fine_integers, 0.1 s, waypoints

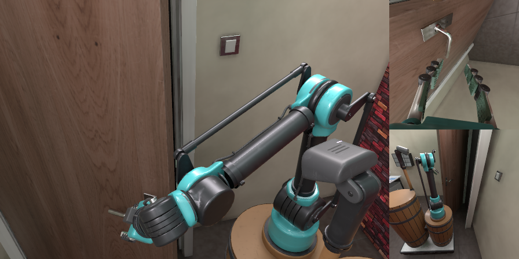R 153 516 1118, 61 24 -75, -74 51 -44, 52. Camera -393 511 1842, 75 -22 -62, -27 -96 1
15290,51628,111844,-12711,20712,-1614,5195

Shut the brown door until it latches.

17654,52118,110088,-12717,20713,-1611,5197
